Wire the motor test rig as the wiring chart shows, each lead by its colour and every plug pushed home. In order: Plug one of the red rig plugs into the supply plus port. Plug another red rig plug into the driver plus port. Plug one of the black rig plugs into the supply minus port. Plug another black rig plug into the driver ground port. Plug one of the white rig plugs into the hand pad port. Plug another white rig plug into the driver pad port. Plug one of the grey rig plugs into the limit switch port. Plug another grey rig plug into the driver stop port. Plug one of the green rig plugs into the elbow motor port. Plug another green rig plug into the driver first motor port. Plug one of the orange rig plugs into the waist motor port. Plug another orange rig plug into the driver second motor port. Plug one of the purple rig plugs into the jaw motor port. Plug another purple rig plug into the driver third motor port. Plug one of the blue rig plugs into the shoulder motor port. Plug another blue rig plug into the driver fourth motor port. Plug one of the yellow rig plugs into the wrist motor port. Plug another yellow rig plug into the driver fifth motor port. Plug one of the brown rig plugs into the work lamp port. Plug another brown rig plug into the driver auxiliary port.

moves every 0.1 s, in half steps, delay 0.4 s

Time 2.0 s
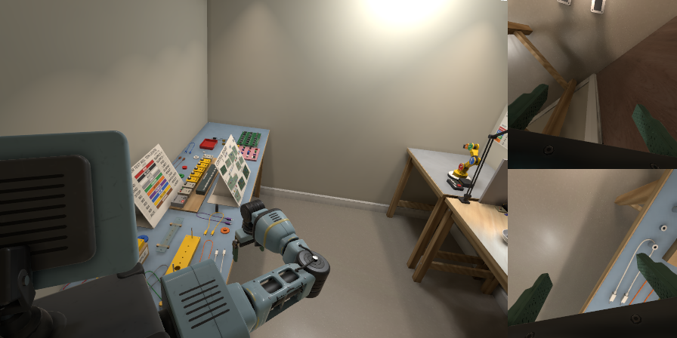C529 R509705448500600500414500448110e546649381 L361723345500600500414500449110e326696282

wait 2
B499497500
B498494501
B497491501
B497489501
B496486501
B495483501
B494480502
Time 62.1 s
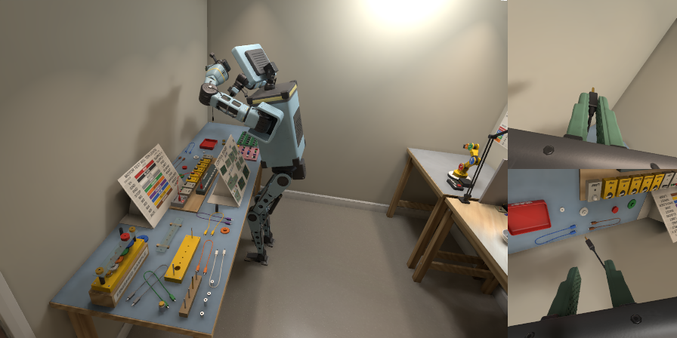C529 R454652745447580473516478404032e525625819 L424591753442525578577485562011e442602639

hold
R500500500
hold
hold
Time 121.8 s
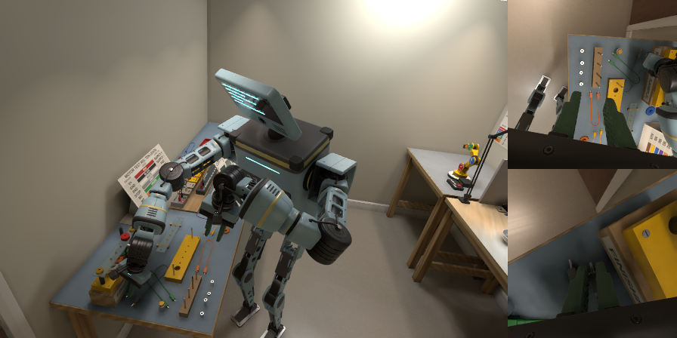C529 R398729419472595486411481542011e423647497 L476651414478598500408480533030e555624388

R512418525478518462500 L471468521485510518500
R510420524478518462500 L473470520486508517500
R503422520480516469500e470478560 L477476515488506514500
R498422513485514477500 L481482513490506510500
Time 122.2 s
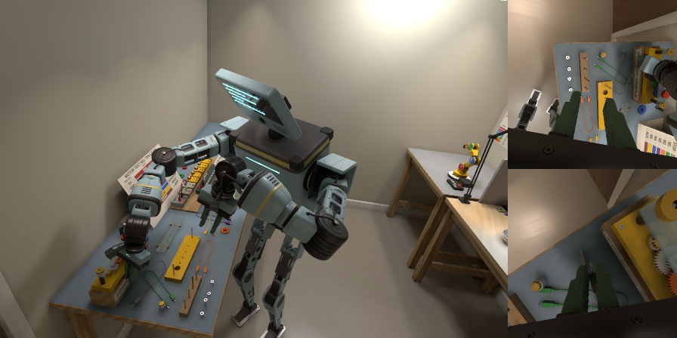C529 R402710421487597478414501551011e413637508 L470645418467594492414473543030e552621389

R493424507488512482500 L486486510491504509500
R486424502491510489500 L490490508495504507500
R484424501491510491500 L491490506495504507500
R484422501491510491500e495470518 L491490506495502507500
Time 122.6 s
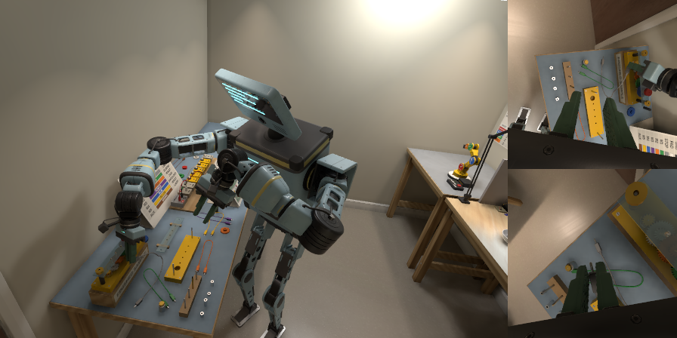C529 R403693426505593464424527559011e406632521 L465640422457589485419469550030e549618391

R486424502491510491500e495470514 L491490506494502505500
R486424502491510491500e497474515 L491490509495504504500
R484424501491510491500e499476512 L491490509497504505500
R484424501491508491500e499476512 L491490506495502507500
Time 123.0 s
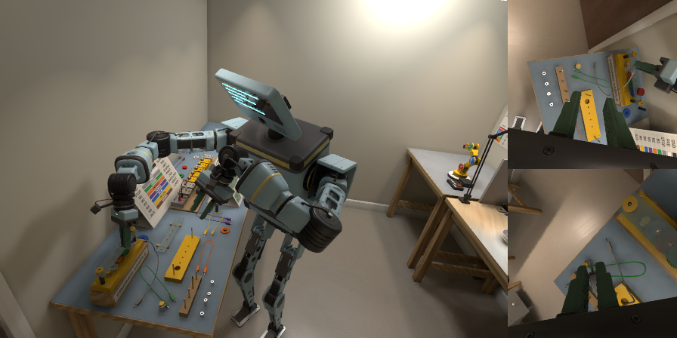C529 R400676426509590457431537562011e405627526 L463638423452586483422467553030e548617391

R486424502492508490500e500476510 L491492506495502507500
R486426502492510490500e501478506 L490492508494502505500
R484418501491510491500e503474507 L490488508494504505500
R483426503491510491500e502476504 L490490508497504505500
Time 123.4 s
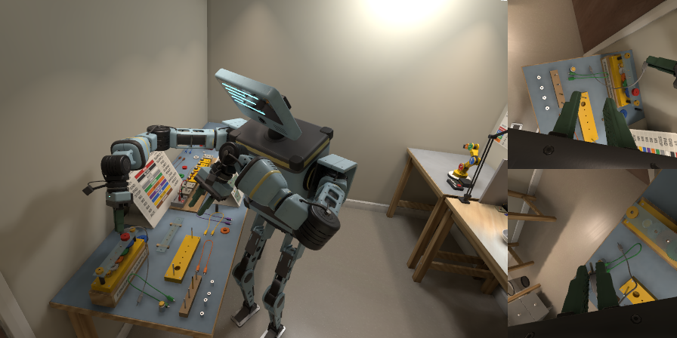C529 R397659427511586450438545564011e404622529 L461635425448583481424466556030e547616392

R486426502490510490500e503478507 L490490508495504507500
R492424504487510491500e501480513 L489484509491504509500
R510432510484510488500e496488529 L481478516489506512500
R526440516477512484500e490500549 L471470524486508517500
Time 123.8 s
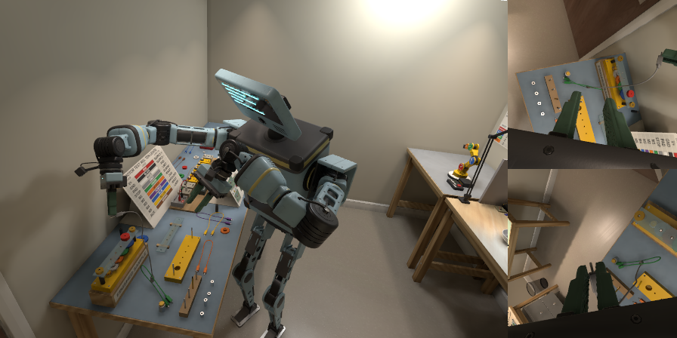C529 R393643427514582444446553565011e404617530 L459634427445581479427465559030e546616393

R544442524469514481500e486508571 L460454533478512524500
R561452531463514479500e487520588 L452448540472516529500
R571454535460514477500 L447438544470516533500
R572454536460514477500 L449438545471516534500
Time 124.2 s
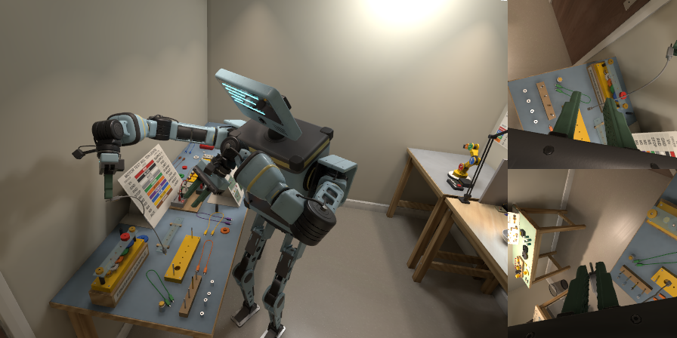C529 R395628429515573433457566562011e404614536 L455629430436573475433464565030e544613394

R567458533462514478500 L451444541474516530500
R559464527465512480500 L457450536476514527500
R547472521474508484500 L469462527483510520500
R531482515484504491500 L482476519488508514500
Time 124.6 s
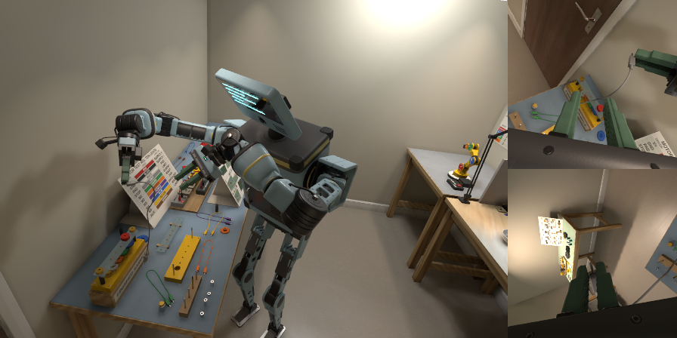C529 R409618436516549414475586544011e402618555 L444616439419551471450465579030e538608399

R514492508493502495500 L491488509
hold
hold
hold
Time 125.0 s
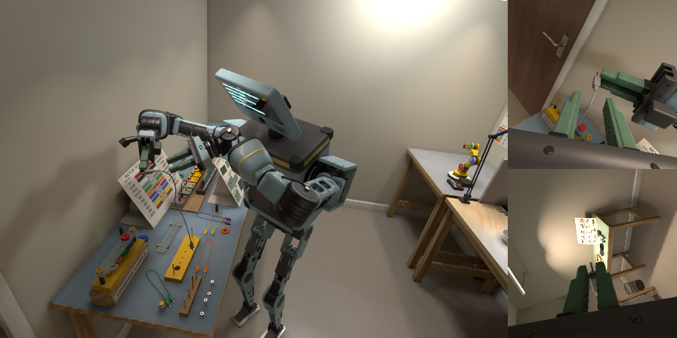C529 R419611441514529405488595528011e402621565 L437608445410534472461470587030e534606402

hold
hold
hold
hold
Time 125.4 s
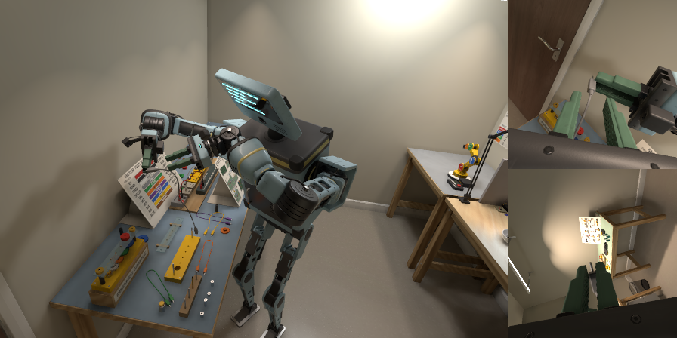C529 R420611441514529405489596527011e403621565 L436608445410533472462471588030e533606402

hold
hold
hold
hold
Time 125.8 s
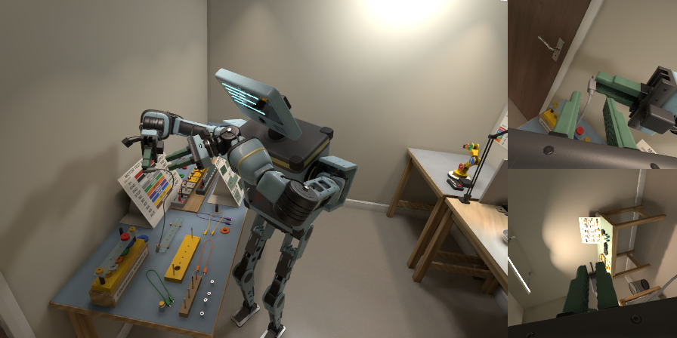C529 R420611441514529405489596527011e403621565 L436608445410533472462470588030e534606402

hold
hold
hold
hold
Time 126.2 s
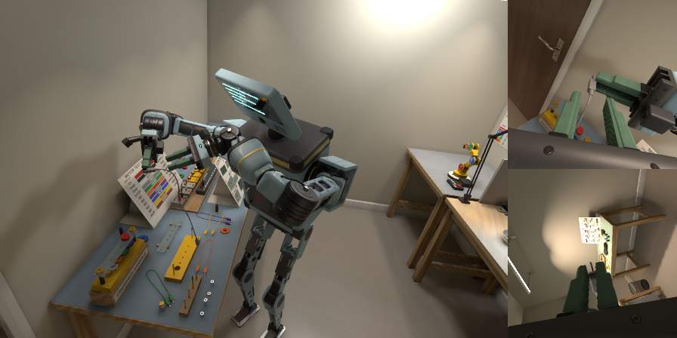C529 R420611441514529405489596527011e403621565 L436608445410533472462470588030e534606402

hold
hold
hold
hold
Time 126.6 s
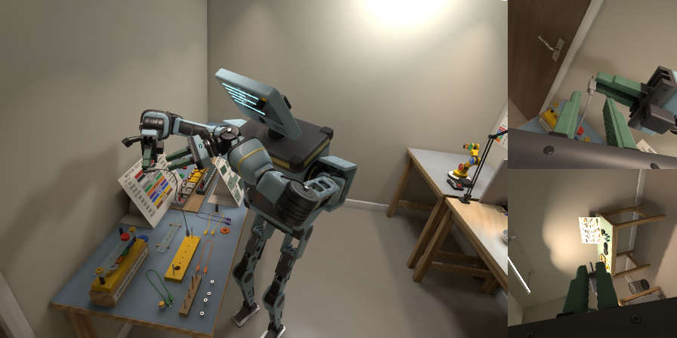C529 R420611441514529405489596527011e403621565 L436608445410533472462470588030e534606402

hold
hold
hold
hold
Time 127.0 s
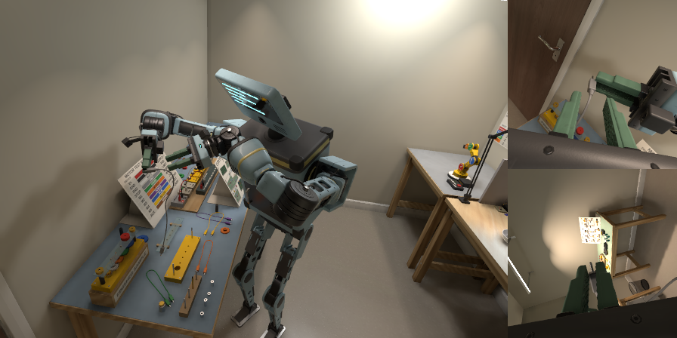C529 R420611441514529405489596527011e403621565 L436608445410533472462470588030e534606402

hold
hold
hold
hold
